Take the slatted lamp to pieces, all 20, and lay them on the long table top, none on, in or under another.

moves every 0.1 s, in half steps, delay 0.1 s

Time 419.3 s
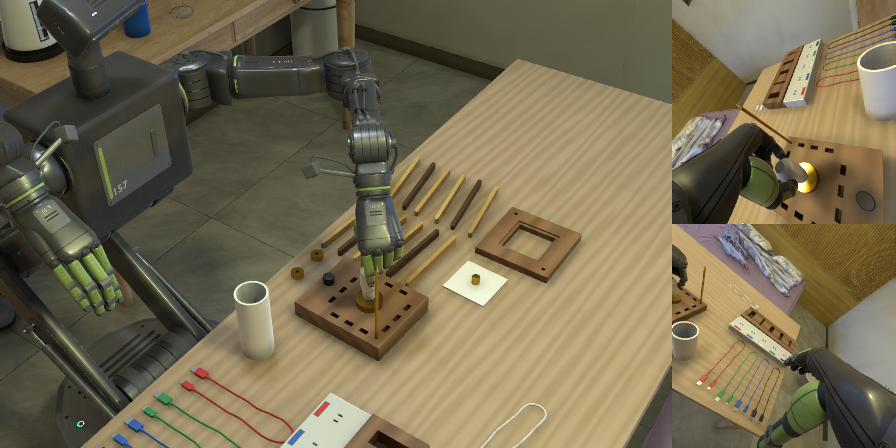C539 R403703468500600500580500440096t515488623i521606624m504606625r487607622l472604602e310679482 L504751521500600500482500598014t514474624i515434625m507456564r490459558l479460552e497710620

L499500503500408500500r499499499l500499499
L499500503502406499500
L499500503502402499500
L499500503502402499500r500499499
L499500503502404499500e477480417
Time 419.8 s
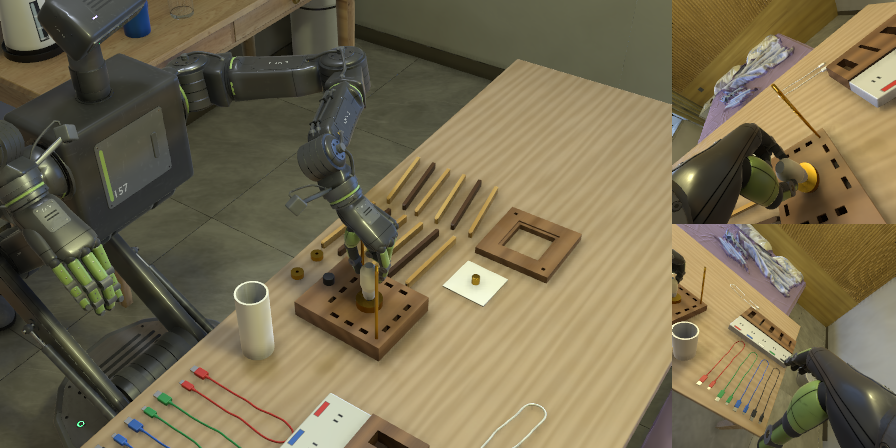C539 R403703468500600500580500440096t515488623i521606624m504606625r487607622l472604602e311679482 L504751521499600499413500549014t515474624i515434625m507455563r490458557l478459551e495705612

L498500501502410499500
L498500501502418499500e470490426
L497496503502436499500
L497492503502456499500
L499494503500476500500
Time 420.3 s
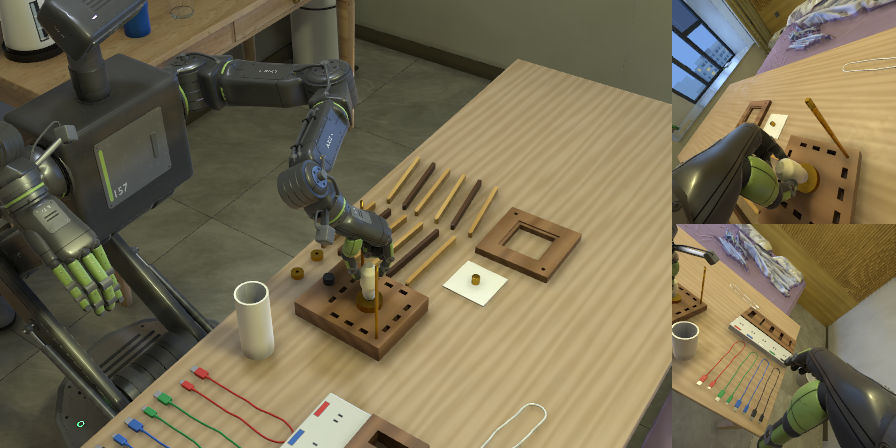C539 R403703468500600500580500440096t515488623i521606624m504606625r487607622l472604602e311680482 L504751521500600500402500479015t515474624i515434626m507455563r490457556l478459551e489702594

hold
hold
L498494501
L499498503
hold
hold
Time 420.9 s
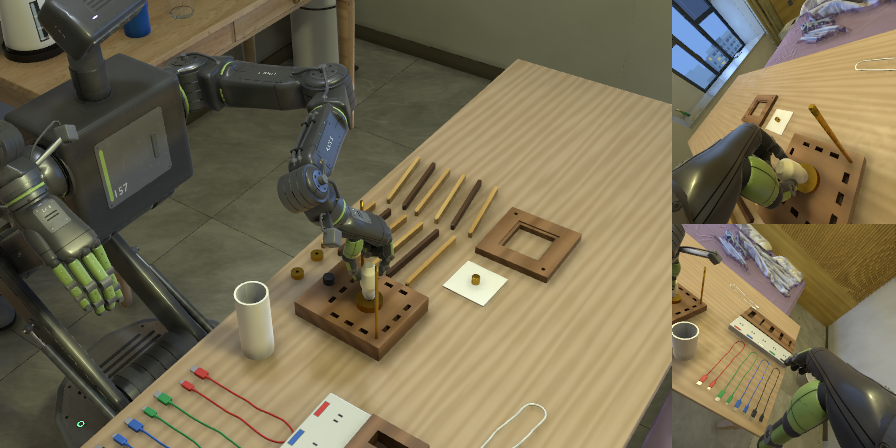C539 R403703468500600500580500440096t515488623i521606624m504606625r487607622l472604602e311679482 L504751521500600500404500473015t515474624i515434626m507455563r490457556l478459551e488702591

hold
Lt502485496i503516495
Lt501493498i501507498
Lt500501500i500499500
Lt500503500i500497500
Lt500504500i500496500
Lt500508500i500492500m500501504r500502502l500501502
Lt500505500m500502507r500502506l500502505
Li500496500m499502507r500500505l500501504
Lm499500506r500500503
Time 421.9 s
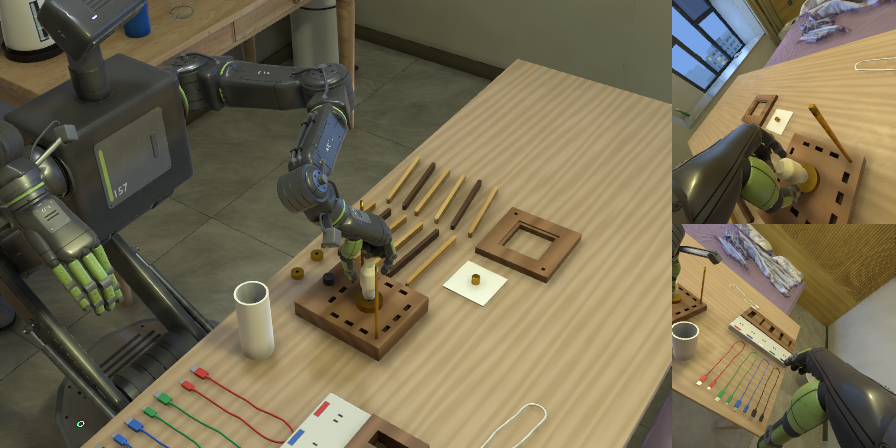C539 R403703468500600500580500440096t515488623i521606624m504606625r487607622l472604602e311679482 L504751521500600500404500473026t515482624i515424626m507457568r490459560l478460554e488702591

L499498503500510500500m499499504r500500502l501500502
L498498501500522500500m500499503r500500502l500500502
L501498502500538500500m500500502r500500502l500500502
L501498502500552500500r500500502l500500502
L499498503500570500500r500500502
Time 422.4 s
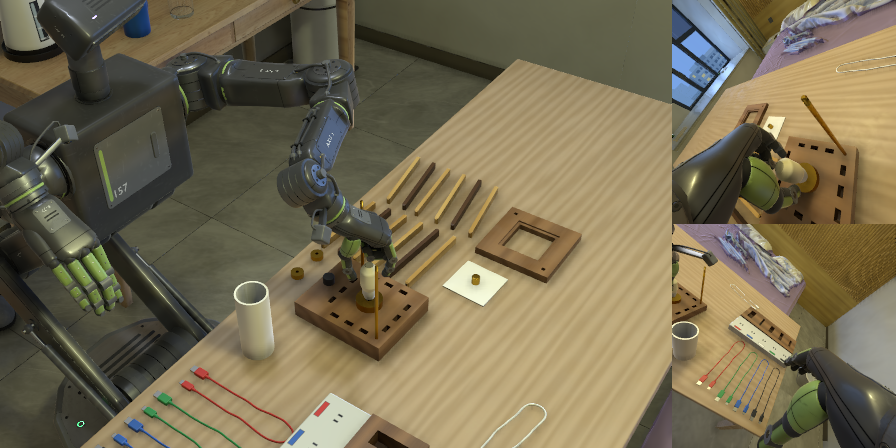C539 R403703468500600500580500440096t515488623i521606624m504606625r487607622l472604602e311679482 L504751521500600500400500494027t515482624i515424626m506456574r490459563l478460557e490702595

L499498503500588500500e525502576
L499498503501598502500r500501501l501500501
L500496504499600503500r500501501
L499498503498598501500l500501501e515520567
L501498502498596501500
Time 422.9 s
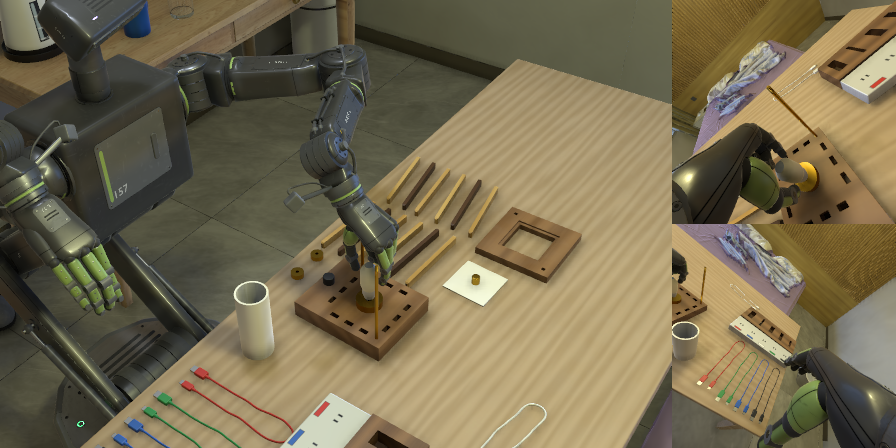C539 R403703468500600500580500440096t515488623i521606624m504606625r487607622l472604602e311680482 L504751521500600501429499570027t515482624i515424626m506457574r490460566l479460559e496704613

L501498502498592501500
L501498502498588501500
L501500502499586503500
L503500501499588503500
L501500502498588501500
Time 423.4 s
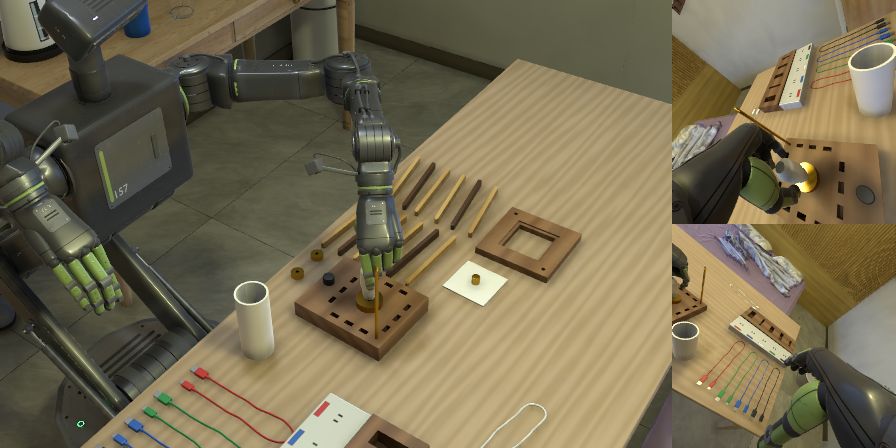C539 R403703468500600500580500440096t515488623i521606624m504606625r487607622l472604602e311680482 L504751521500600501505499600027t515482624i515424626m506457574r490460566l478461560e497712619

L499498503499594498500e491514437
L499498503499598498500
L498498501500586500500
L498502501500568500500
L499496503500540500500
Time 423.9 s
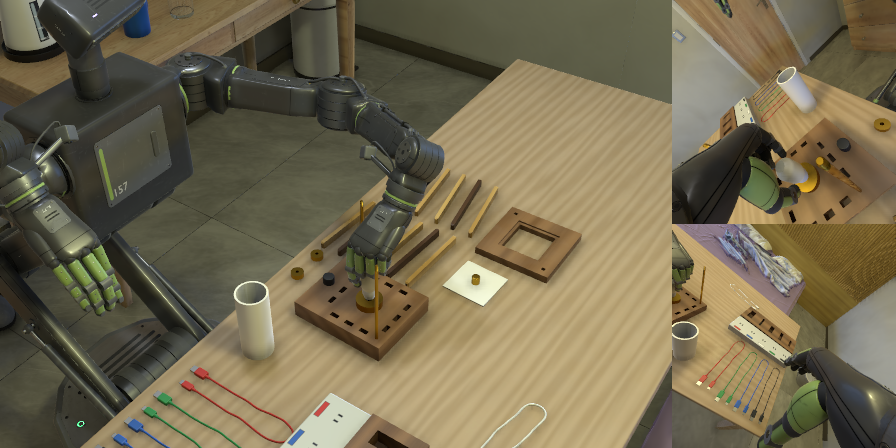C539 R403703468500600500580500440096t515488623i521606624m504606625r487607622l472604602e310679482 L504751521500600500576500565027t515482624i515424626m506457574r490460566l478461560e494715602

hold
L502498504499502498500
Lt500495500i500506500
hold
L499498503i500506500
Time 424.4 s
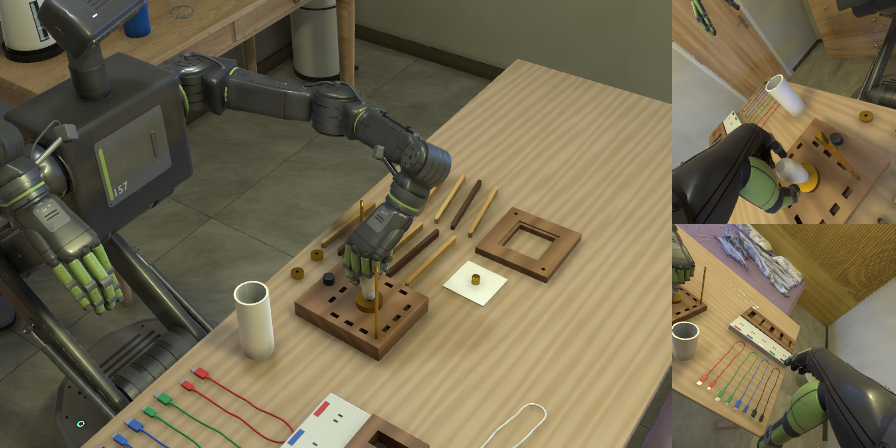C539 R403703468500600500580500440096t515488623i521606624m504606625r487607622l472604602e310679482 L504751521500600500583500556023t515480624i515427626m506457574r490460566l478461560e491715596

Lt500496500i500506500
Lt500496500i500506500
Lt500496500i500507500
L501498502500498500500t500499500i500504499
L501498502500478500500t501493498i501510497m500500499r500500499l501499499
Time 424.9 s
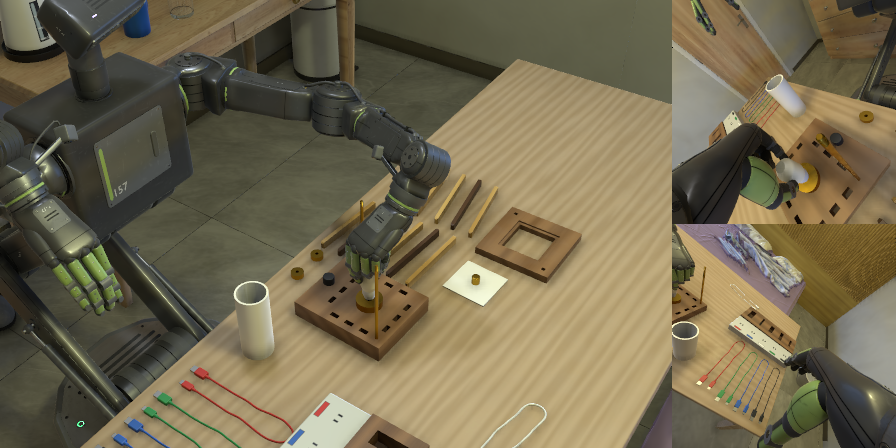C539 R403703468500600500580500440096t515488623i521606624m504606625r487607622l472604602e310679482 L504751521500600500583500556016t515476625i515433626m506457574r490460566l478461560e491715596

L502498504500454500500t501486496i502516495m500500497r500500497l501500497e522504558
L502498506500428500500t502482495i503517494l501500497
L500498504500410500500i503518495m500500497r500500497l501500497
Re501500502 L500498504500408500500i503518494m500500497r500500497l501500497e516486580
L500498504498408501500m500500497
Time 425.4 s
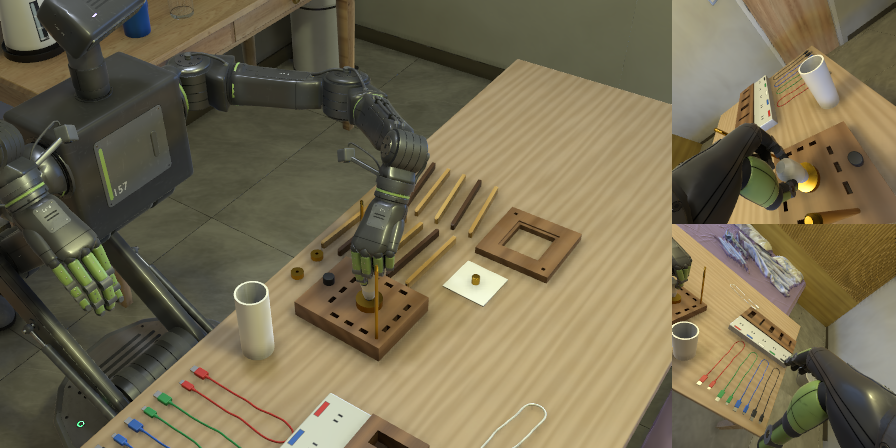C539 R403703468500600500580500440096t515488623i521606624m504606625r487607622l472604602e310679482 L504751521500600501539499592014t514474624i516434626m506456571r490460562l479461556e496715611

L499498503498412501500m500500497r500500497l500500498
L499498503500414500500
L497498503500412500500m500500497r500499497l500500498
L497498503500410500500e497484486
L497498503500408500500m500500497l500499498
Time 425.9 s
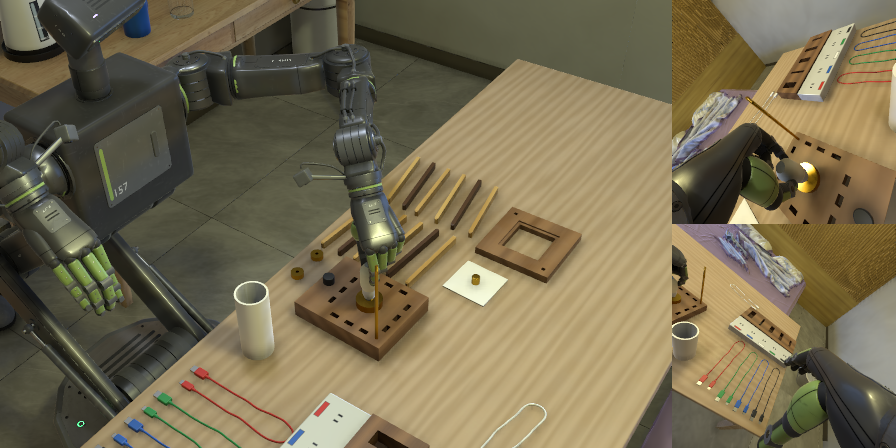C539 R403703468500600500580500440096t515488623i521606624m504606625r487607622l472604602e310679482 L504751521499600500460500591014t514474624i516434625m506456566r490460558l479461553e497708620

L497498503502402499500
L498498501501402497500t503484496m500499498r499499499
L498498501501402497500e480478420
L496500502502404499500m500499499r500499499l500499499e473476418
L498500501502412499500
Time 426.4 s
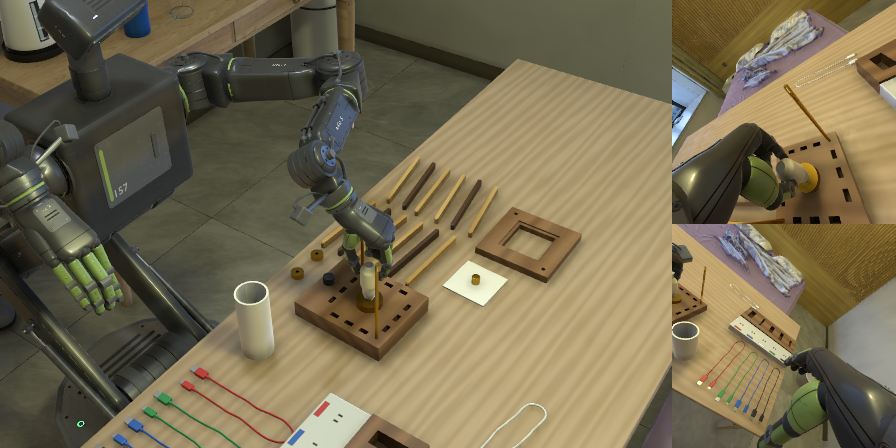C539 R403703468500600500580500440096t515488623i521606624m504606625r487607622l472604602e311679482 L504751521500600500403500526014t514474624i516434625m506455563r490459557l479460552e494704607

L498496501502424499500
L498494501500444500500t504484496i502518495r499498499l500499500
L498492501500464500500
L498492501500482500500
hold
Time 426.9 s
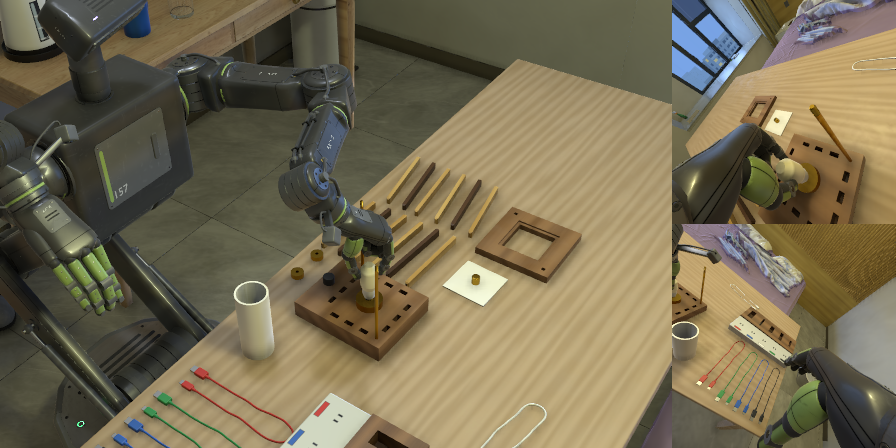C539 R403703468500600500580500440096t515488623i521606624m504606625r487607622l472604602e311679482 L504751522500600500404500473015t514474624i515434626m506455563r490457556l478458551e488703592

hold
L499498503
hold
hold
hold
L499498503
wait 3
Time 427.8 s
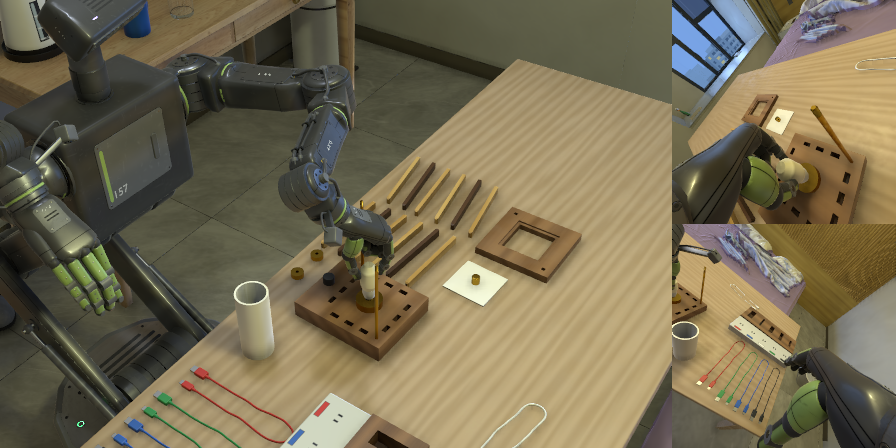C539 R403703468500600500580500440096t515488623i521606624m504606625r487607622l472604602e311679482 L504751522500600500404500473016t515475624i515433626m506455563r489457556l478458551e488703591

Lt501486497i502514496
Lt501495499i501506499
Lt500501500i500499500
Lt500503500i500497500
Lt500505500i500495500
Lt500508500i500491499m500501505r500501502l500501501
Lt500504500m500502507r500502506l501502505
Li500496500m500501509r500502504l500502504
L501498502500502500500m500500506r500501506l501502506
L501498502500512500500i500501500m500499504r500501505
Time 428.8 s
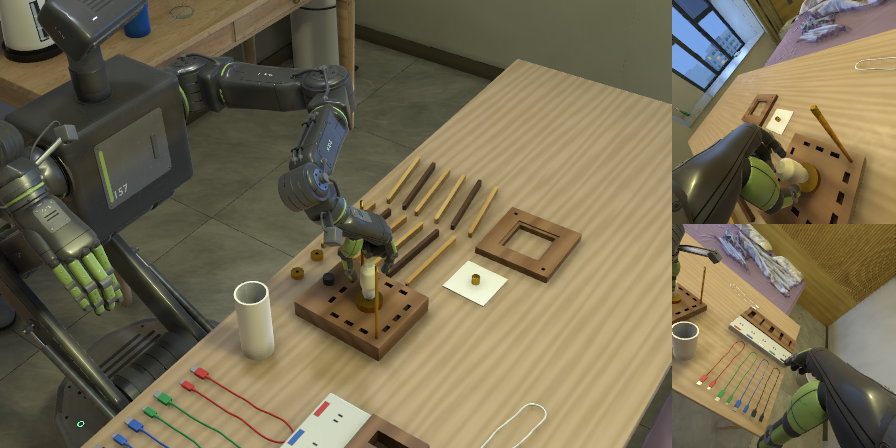C539 R403703468500600500580500440096t515488623i521606624m504606625r487607622l472604602e311679482 L504751522500600500404500473026t515482624i515424625m506457570r490459560l478460555e488703591

L498498501500526500500l501500504
L498498501499542498500l500500502
L499498503500556500500m500500501r500500501l500500501
L500496504500572500500e524498564
L499498503498590501500
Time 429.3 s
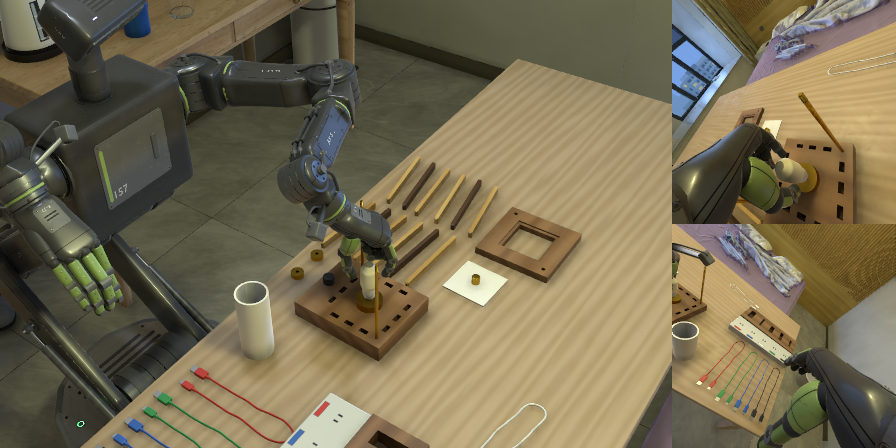C539 R403703468500600500580500440096t515488623i521606624m504606625r487607622l472604602e311679482 L504751521500600500400500503026t515482624i515425625m506456574r490460565l479461559e491703598

L499498503498598501500
L499500503500600500500
L501498502500598500500e512518560
L501496502498594501500
L501498502498590501500
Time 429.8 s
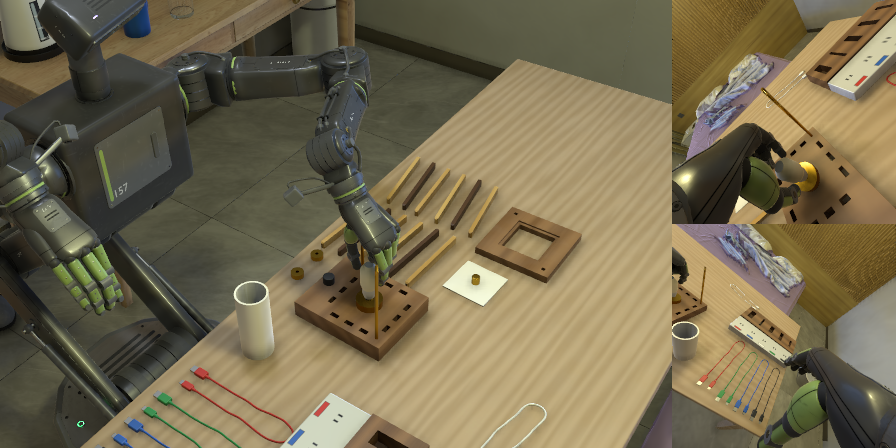C539 R403703468500600500580500440096t515488623i521606624m504606625r487607622l472604602e311679482 L504751521500600501439499579026t515482624i515425625m506456574r490460566l479461560e496707617

L501498502499588503500
L501498502499588503500
L501498502498590501500
L501500502498592501500
L501498502500596500500
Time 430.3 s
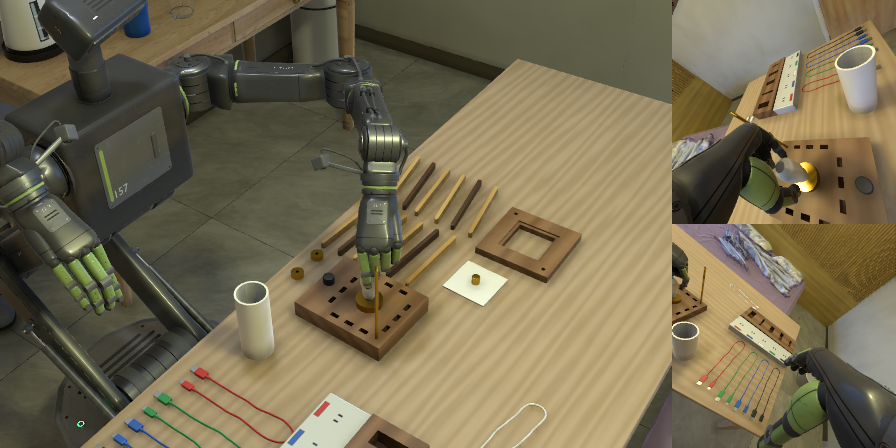C539 R403703468500600500580500440096t515488623i521606624m504606625r487607622l472604602e311679482 L504751521500600501517499599026t515482624i515425625m506456574r490460566l479461560e497714617

L499498503500596500500
L498498501498582501500
L498498501500560500500
L499498503499532498500
L500498504
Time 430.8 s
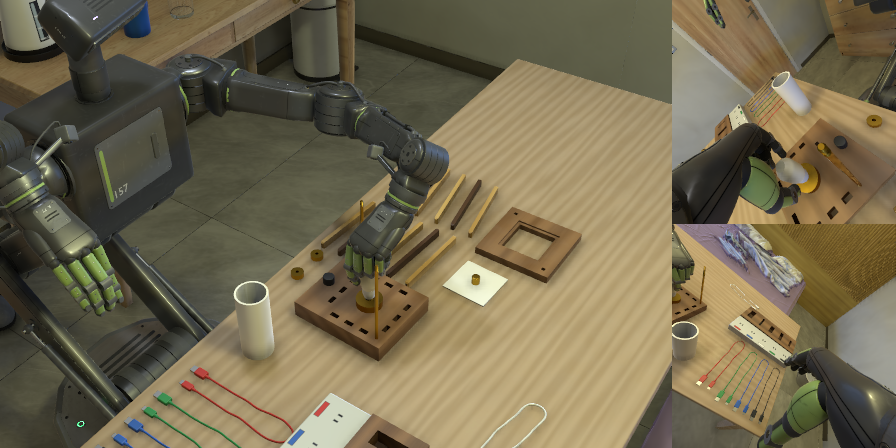C539 R403703468500600500580500440096t515488623i521606624m504606625r487607622l472604602e311679482 L504751521499600500580501559026t515482624i515425625m506456574r490460566l479461560e492716597

hold
Lt500496500i500504500
hold
Lt500496500i500504500
Lt500496500i500504500
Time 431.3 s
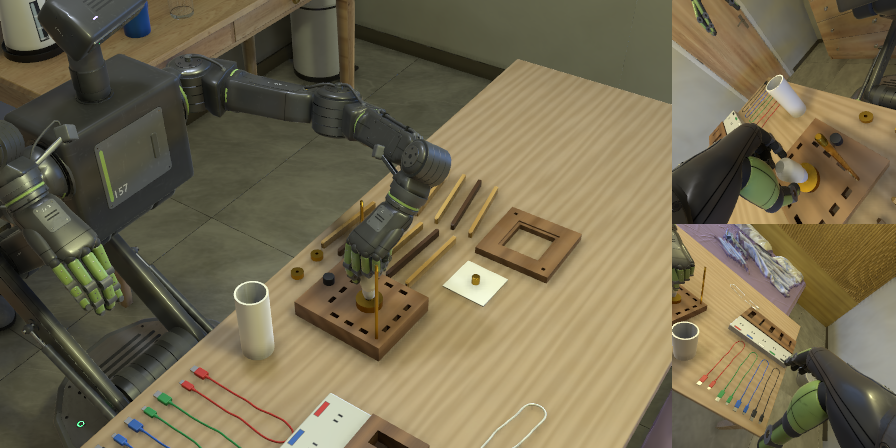C539 R403703468500600500580500440096t515488623i521606624m504606625r487607622l472604602e311679482 L504751521500600500583500556022t515479624i515427625m506456574r490460566l479461560e491715596

Li500504500
Lt500497500i500504500
Lt500496500i500504500
Li500505500
Li501504499
Lt501490497i502510497m500500497r500500498l500499498
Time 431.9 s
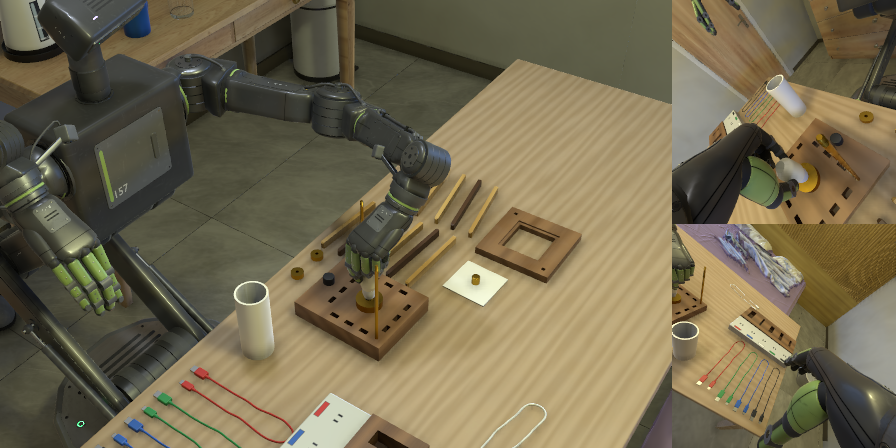C539 R403703468500600500580500440096t515488623i521606624m504606625r487607622l472604602e311679482 L504751521500600500583500556016t515475625i515432625m506456574r490460566l479461559e491715596

Lt501484495i502516495r500500497l501500497
Lt501484495m500500497l501499497
L499496503500494500500t501484496i502516496m500500497r500500497l501499497e502494510
L501496502500472500500m500500497r500500497
L501498502500446500500m500500497l500500498
L502498504500422500500i502516495m500500497r500499497l500500498
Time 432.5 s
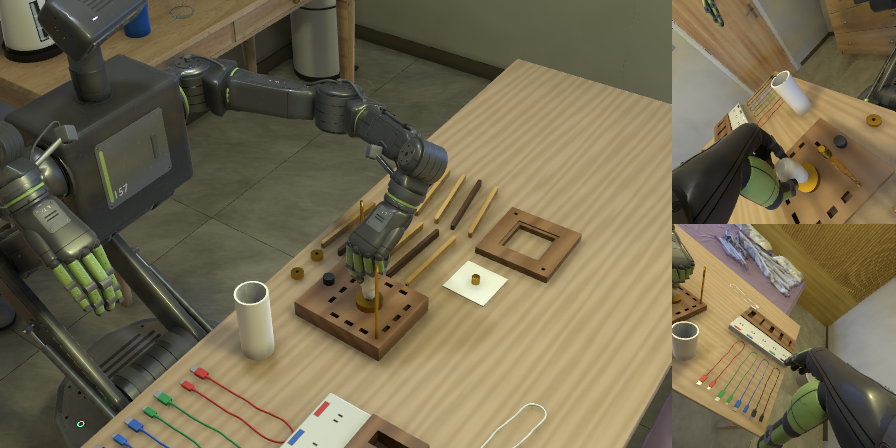C539 R403703468500600500580500440096t515488623i521606624m504606625r487607622l472604602e311680482 L504751521500600500574500567014t515474624i516433625m507456569r490460561l479460555e492715599

L502498504500410500500e520492587
L499498503500408500500m500500497r500499497l500499498
L499498503499408498500
L499498503497410499500m500500497r500499498l500499498
L499498503498412501500
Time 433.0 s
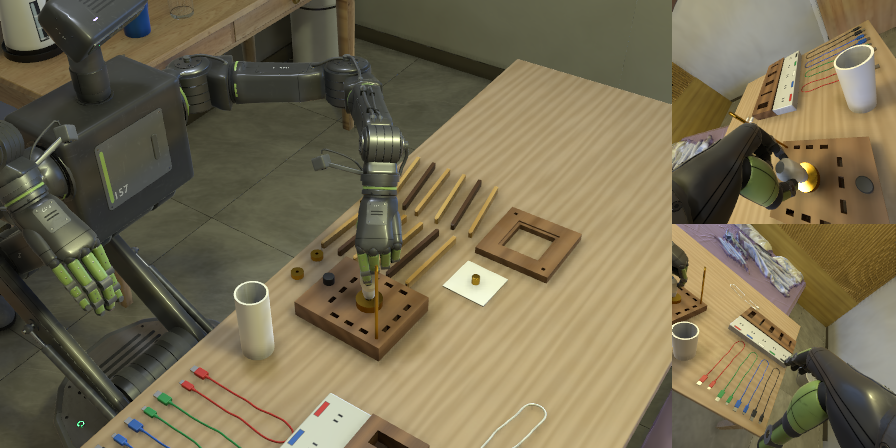C539 R403703468500600500580500440096t515488623i521606624m504606625r487607622l472604602e311680483 L504751521500600501501499600014t515474624i515434625m507456565r490459557l478459552e497713618

L499500503500408500500e498484496
L499500503500404500500
L501500502500402500500
L501500502502402499500
L501498502502400499500
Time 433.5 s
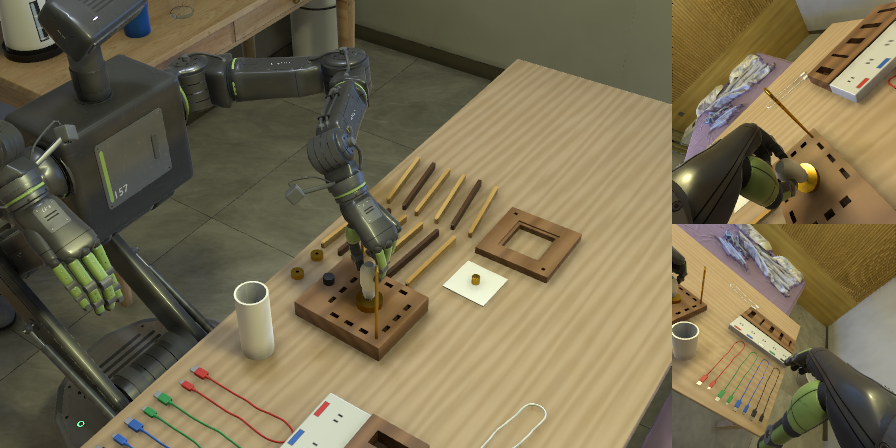C539 R403703468500600500580500440096t515488623i521606624m504606625r487607622l472604602e311680482 L504751521500600500425500566014t514474624i515434625m507456563r490458557l478458551e496707616

L499500503502402499500e475476419
L499500503502408499500t503484496m500499500r500499499
L499498503503416501500e471488425
L499496503503434501500e473486440
L499494503502452499500
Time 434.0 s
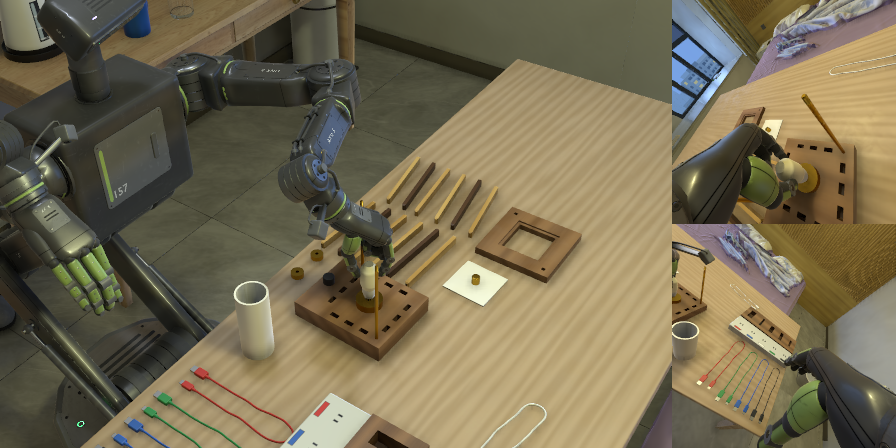C539 R403703468500600500580500440096t515488623i521606624m504606625r487607622l472604602e311679482 L504750521500600500401500489014t515474624i515434625m507455563r490457556l478458551e491703597

L499492503500474500500
L499492503500490500500
hold
hold
L499498503
hold
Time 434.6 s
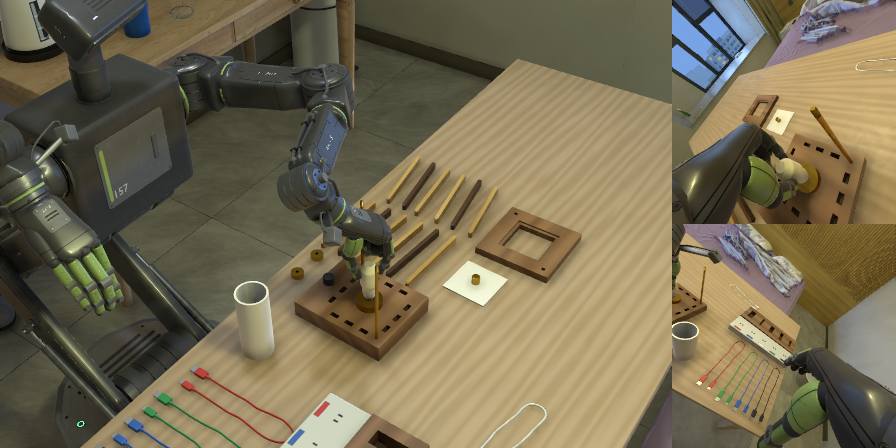C539 R403703468500600500580500440096t515488623i521606624m504606625r487607622l472604602e311679482 L504750521500600500404500473014t515474624i515434625m507455563r490457556l478458551e488702591

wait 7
Lt501491498i501509498
Lt500499500i500501500
Lt500502500i500498500
Lt500504500i500496500
Lt500507500i500493500m500501502r500501502l500501501
Li500493500m500501506r500502504l500501503
Li500496500m500502507r500501503l500501503
Lt500501500m500501507r500501506l501501505
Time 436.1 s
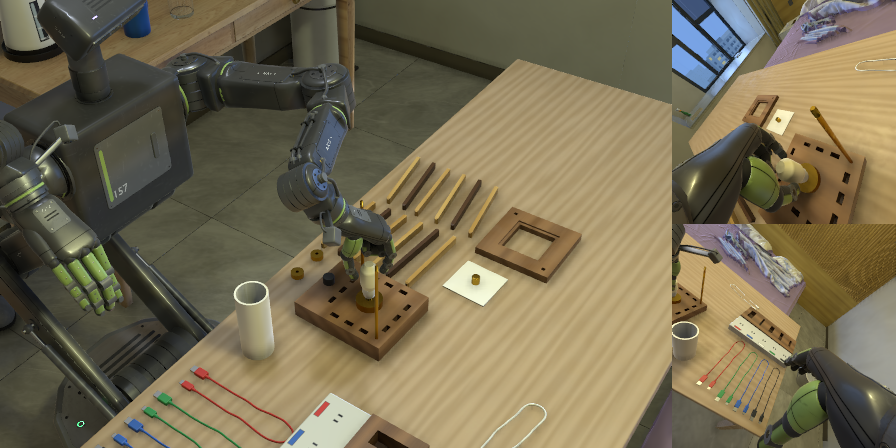C539 R403703468500600500580500440096t515488623i521606624m504606625r487607622l472604602e311679482 L504750521500600500404500473024t515481624i515426625m507456565r490458558l478459552e488702591

L499498503500506500500m500500505
L499498503500518500500m500499504r500500504l500500503
L501498502500534500500r500500502l500500502
L501498502500548500500r500500502l500500502
L499498503500564500500r500501502l501501502
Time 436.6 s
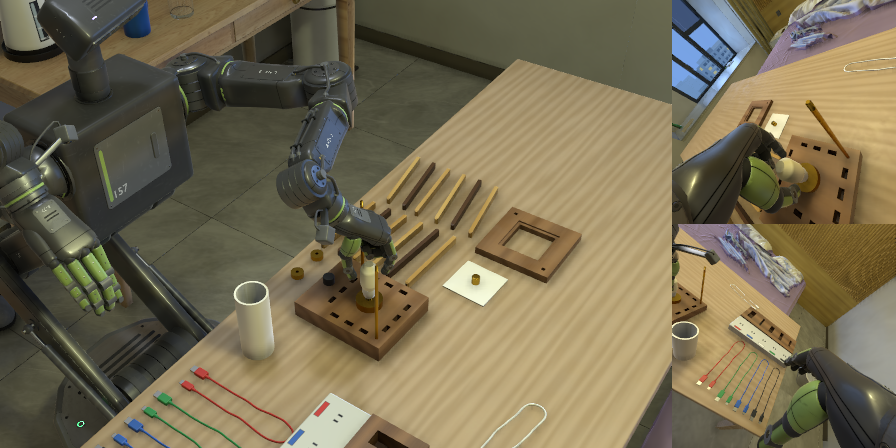C539 R403703468500600500580500440096t515488623i521606624m504606625r487607622l472604602e311679482 L504750521500600500401500486026t515482624i515425625m507457574r490459564l478460558e489702594

L499498503498584501500e526502574
L500500504499596503500
L500498504500600500500
L499498503500598500500e515520567
L498498501498596501500
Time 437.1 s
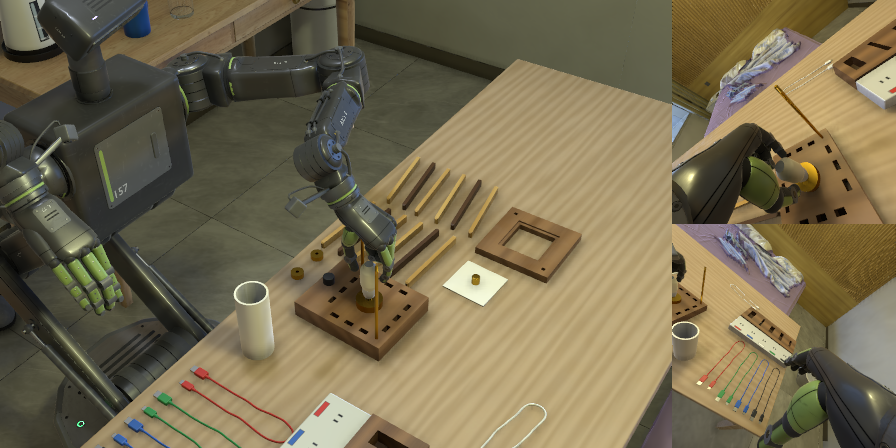C539 R403703468500600500580500440096t515488623i521606624m504606625r487607622l472604602e311679482 L504750521500600501419500559026t515482624i515425625m507456574r490460566l479461560e495704612

L501498502499592503500
L502498504499588503500
L501500502498588501500
L503500501498590501500
L501498502498590501500e497522460
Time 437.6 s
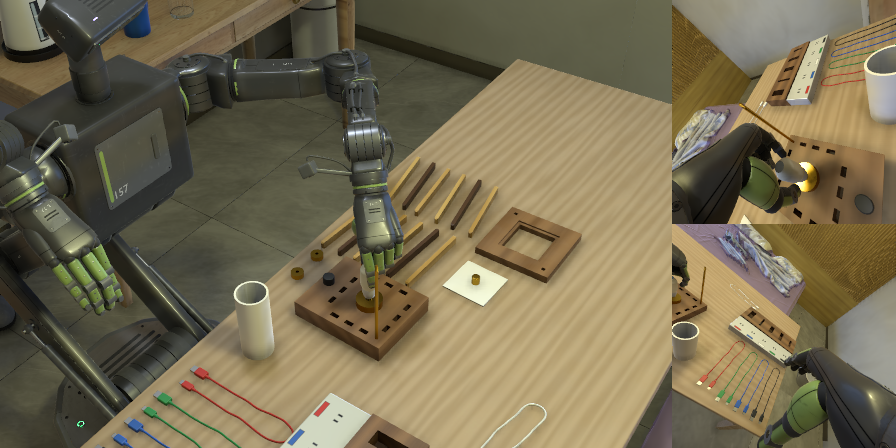C539 R403703468500600500580500440096t515488623i521606624m504606625r487607622l472604602e311680483 L504750521500600501492499600026t515482624i515425625m507456574r490460566l479461560e497712620

L501498502500594500500
L500498500500598500500
L498500501500590500500
L498496501498574501500
L497496503499544498500
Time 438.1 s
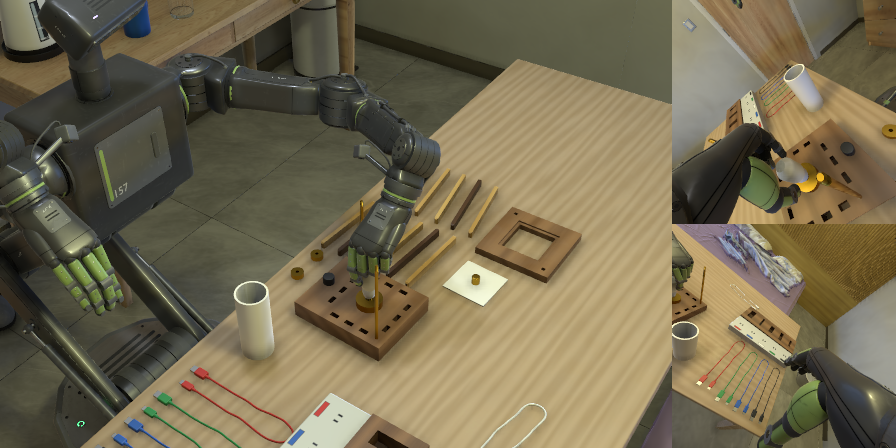C539 R403703468500600500580500440096t515488623i521606624m504606625r487607622l472604602e311679482 L504751521500600500570500571026t515482624i515425625m507456574r490460566l479461560e494716602

L497498503499518498500
hold
L502498504t500497500i500502500
Lt500495500i500505500
Lt500495500
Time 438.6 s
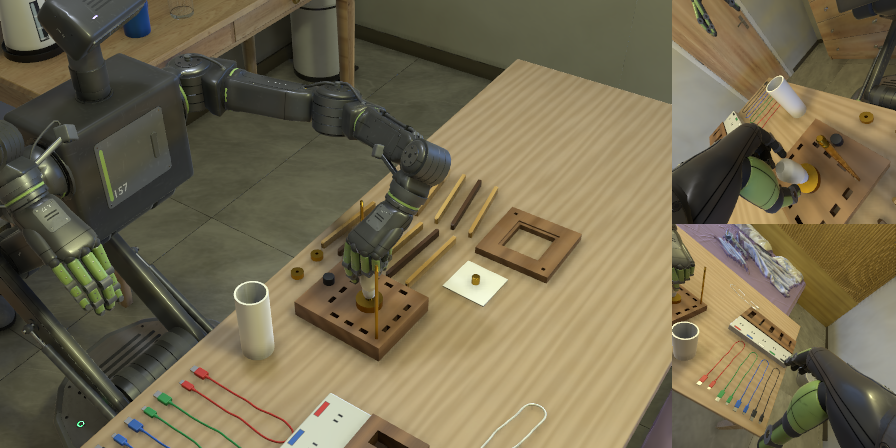C539 R403703468500600500580500440096t515488623i521606624m504606625r487607622l472604602e311679482 L504750521500600500583500556025t515481624i515425625m507456574r490460566l479461560e491715596

Lt500495500i500505500
Lt500496500i500505500
Lt500496500i500505500
Lt500501500i500505500
Lt500495499i500505499
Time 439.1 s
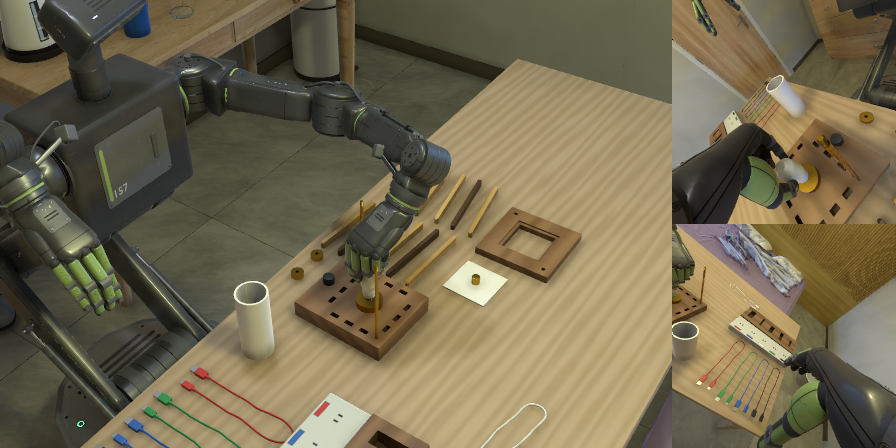C539 R403703468500600500580500440096t515488623i521606624m504606625r487607622l472604602e310679482 L504750521500600500583500556016t515475625i515432626m507456574r490460566l479461560e491715596

Lt501488497i502511497m500500497r500500498l500500498
Lt502482495i503516495r500500497l500500497
Lm500500497r500500497
L501498502500484500500t501482495i502517495m500500497r500500497l501500497
L501498502500458500500m500500497r500500497e519502551
L500498504500432500500m500500497r500500497l501499498
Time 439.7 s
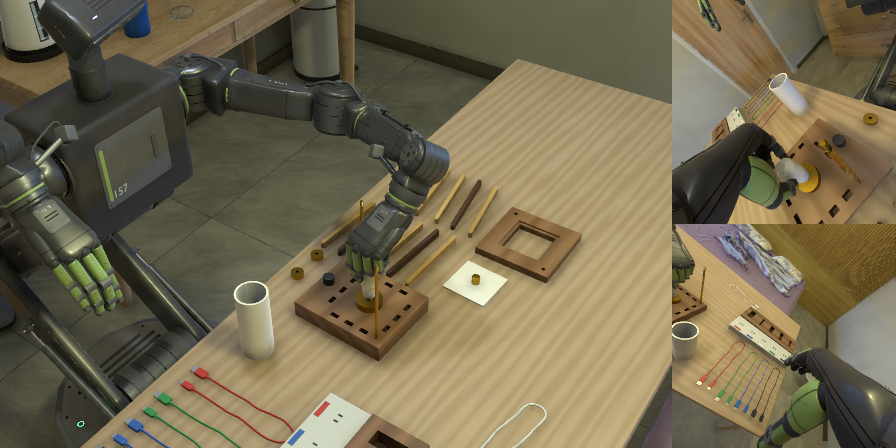C539 R403703468500600500580500440096t515488623i521606624m504606625r487607622l472604602e311679482 L504750521500600500577500563014t515474624i516434625m507456570r490460562l479461556e492715597

L502498504500416500500m500500497r500500497l500500498
L502498504500408500500
L501498502500408500500t502483496m500500497r500499497l500500498e510476567
L501498502497410499500
L499500503497412499500m500500497l500499499
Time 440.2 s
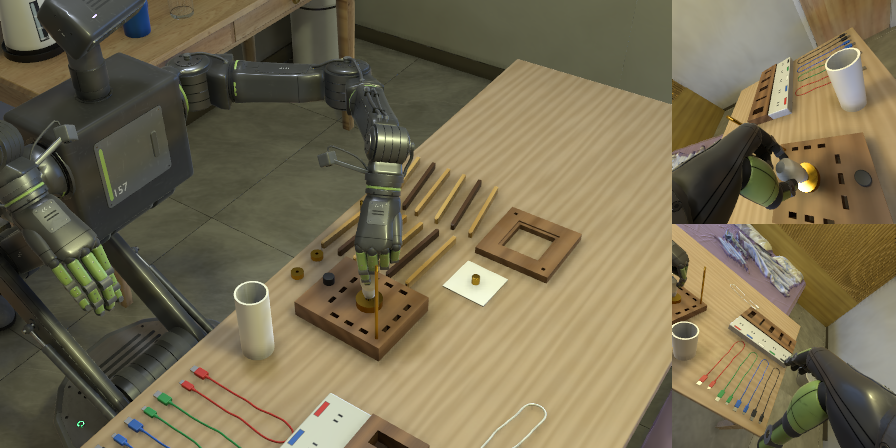C539 R403703468500600500580500440096t515488623i521606624m504606625r487607622l472604602e310679482 L504750521500600501510499599014t515474624i516434625m507456565r490460558l479461553e497713617

L499500503500412500500
L499500503501408502500t503483495m500499498r499499499l500499499e497488488
L499500503500404500500
L499500503500402500500
L498500501500402500500r500498499l500499499
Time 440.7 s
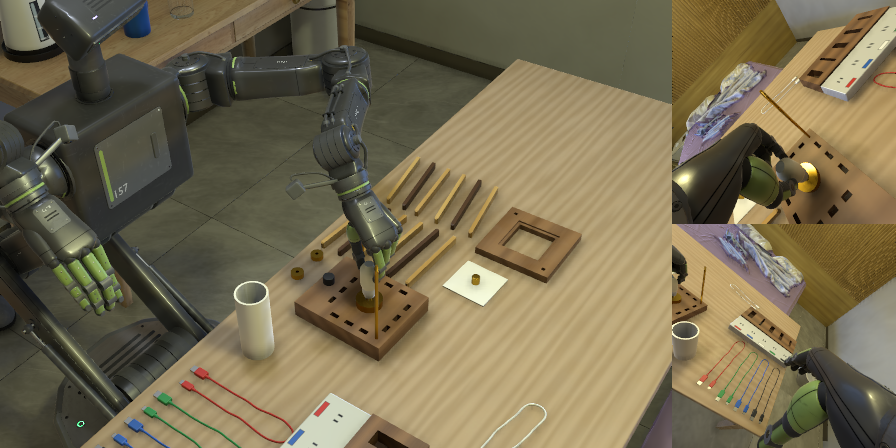C539 R403703468500600500580500440096t515488623i521606624m504606625r487607622l472604602e311679482 L504750521500600500432500573014t515473624i515433625m507455562r490459557l479459551e497707618

L498500501500402500500e479478422
L500500500502402499500e472474416
L500500500503410501500
L499498503501424502500
L499496503501442502500e477492449
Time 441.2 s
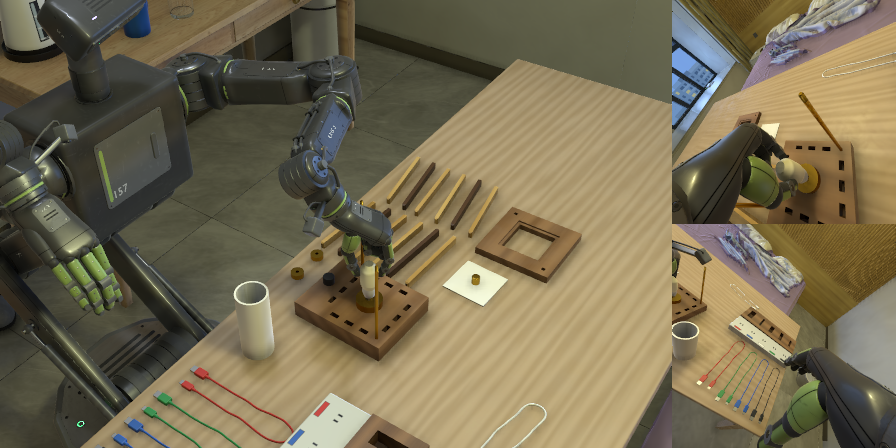C539 R402703468500600500580500440096t515488623i521606624m504606625r487607622l472604602e311679482 L504750521500600500400500496014t514474624i515434625m507455562r490457556l478458551e491702599

L498492501503462501500
L498492501502482499500
L499494503500494500500e495492493
hold
hold
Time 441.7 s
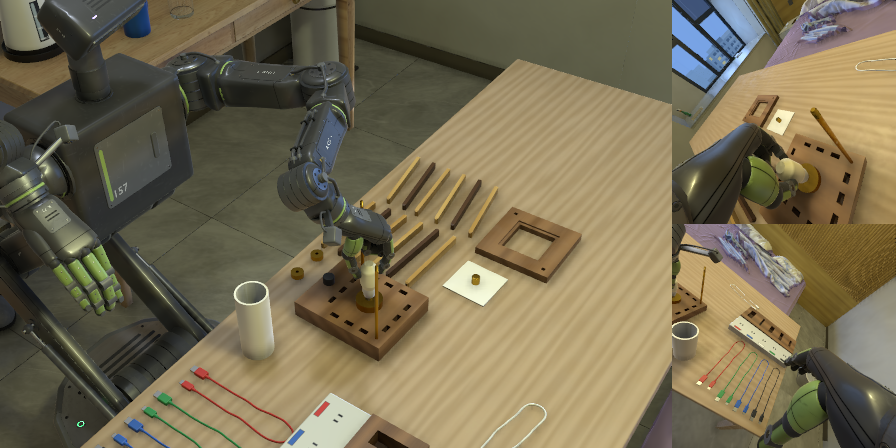C539 R403703468500600500580500440096t515488623i521606624m504606625r487607622l472604602e311679482 L504750521500600500404500472014t515474624i515434625m507455562r490457556l478458551e488701591

L499498503
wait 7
Lt502485497i502514496
Lt501494499i501506499
Lt500501500i500499500
Lt500503500i500497500
Lt500505500i500496500
Lt500508500i500492500m500501504r500501504l500501503
Lt500505500i500494500m500501506
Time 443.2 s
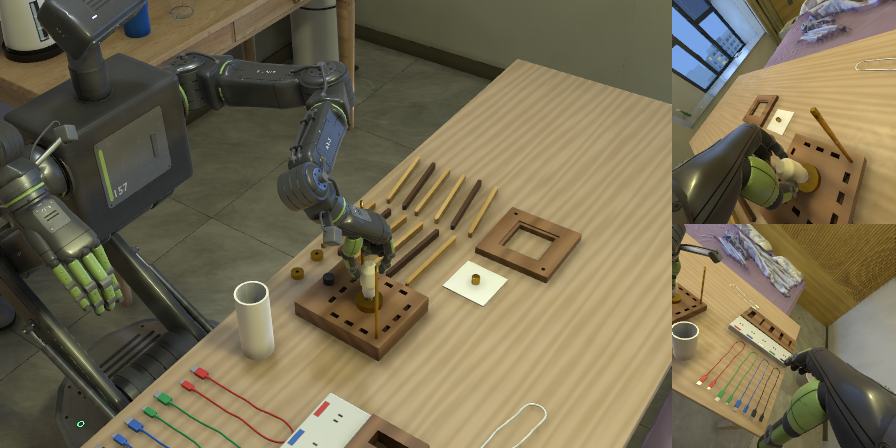C539 R403703468500600500580500440096t515488623i521606624m504606625r487607622l472604602e311679482 L504750521500600500404500473019t515477624i515430626m507455562r490457556l478458551e487701591

Lm499500507r500502507l501502506
Lm499500506l500501503
Lm500500505r500499503
Lm500501504r500500502l500500502
L499498503500510500500r500500502
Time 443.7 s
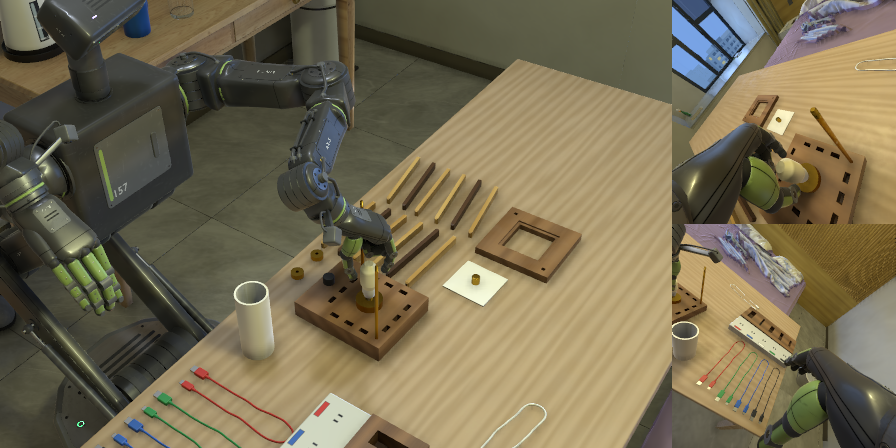C539 R403703468500600500580500440096t515488623i521606624m504606625r487607622l472604602e311679482 L504750521500600500404500473027t515482624i515424626m506456572r490459563l478460556e487701591

L499500503500526500500m500500501
L501498502498540501500r500501501l500500502
L501498502498554501500r500501501
L501498502500572500500
L499498503500590500500l501500501e525502576
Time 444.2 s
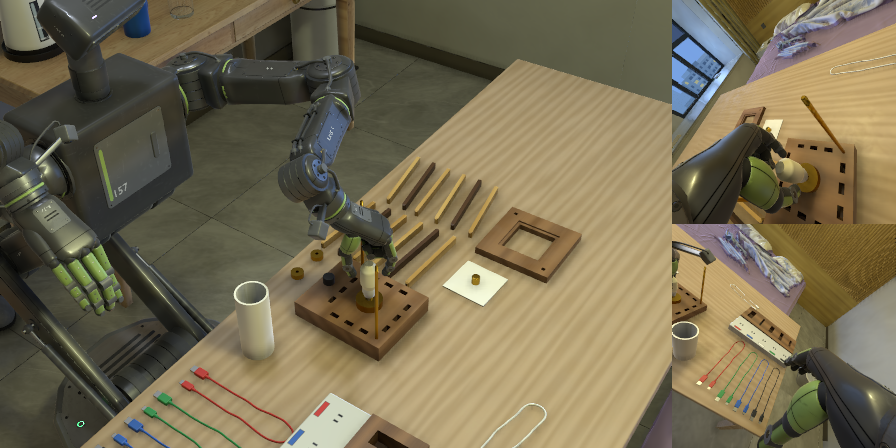C539 R403703468500600500580500440096t515488623i521606624m504606625r487607622l472604602e311679482 L504750521500600500400500501026t515482624i515424626m506457574r490460566l478461559e491701598

L499498503498598501500
L500498504498598501500
L501498502498596501500
L501496502498594501500e509520548
L501496502498590501500
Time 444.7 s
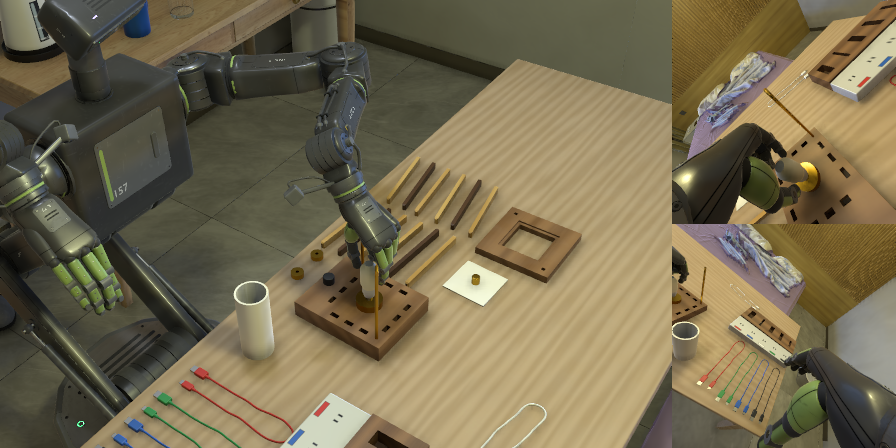C539 R403703468500600500580500440096t515488623i521606624m504606625r487607622l472604602e311679482 L504750521500600501437499578026t515482624i515424626m506457574r490460566l479461560e496705617

L501496502498588501500
L501500502499586503500
L501498502498588501500
L501498502500590500500
L501500502500594500500
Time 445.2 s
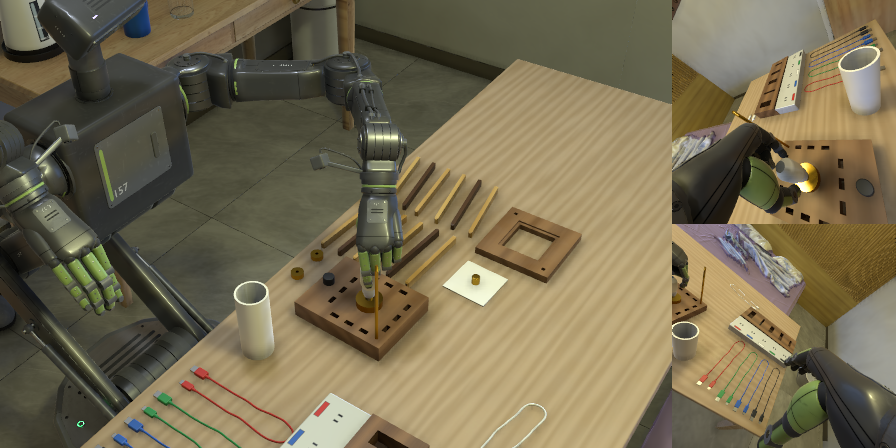C539 R403703468500600500580500440096t515488623i521606624m504606625r487607622l472604602e310679482 L504750521500600500514500599026t515482624i515424626m506457574r490460566l479461560e497712618

L498500501500596500500
Re500498500 L498498501498584501500e476492415
L499496503497566499500
L500496504499538498500
hold
